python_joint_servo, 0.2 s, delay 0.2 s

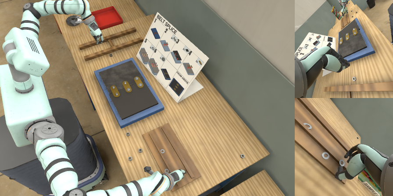R joints 80 109 -92 94 117 -27 2, 513 -549 865, 7 -1 -100, 100 1 7, 20, tips 14 17 91, 14 62 91, 5 36 62. L joints 72 95 -42 112 144 -78 -7, 470 270 1004, -1 1 -100, -42 91 1, 0, tips 11 -40 102, 18 -37 104, 3 -41 105. Torso joints 159. Base. Camera 290 -717 1887, 25 50 -83, 90 -44 0
right.servo_j([1.393, 1.903, -1.603, 1.638, 2.051, -0.469, 0.030])
right.gripper.move(0.020)
right.move_thumb(0.014, 0.017, 0.091)
right.move_index(0.014, 0.062, 0.091)
right.move_middle(0.005, 0.036, 0.062)
left.servo_j([1.263, 1.665, -0.731, 1.951, 2.514, -1.370, -0.115])
left.gripper.move(0.000)
left.move_thumb(0.011, -0.040, 0.102)
left.move_index(0.018, -0.037, 0.104)
left.move_middle(0.003, -0.041, 0.105)
torso.move(0.159)
base.move(0.000, 0.000, 0.000)

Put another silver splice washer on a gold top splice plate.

right.servo_j([1.389, 1.898, -1.604, 1.634, 2.049, -0.463, 0.029])
right.move_index(0.013, 0.062, 0.091)
left.move_thumb(0.014, -0.047, 0.099)
left.move_index(0.017, -0.033, 0.102)
left.move_middle(0.004, -0.037, 0.103)
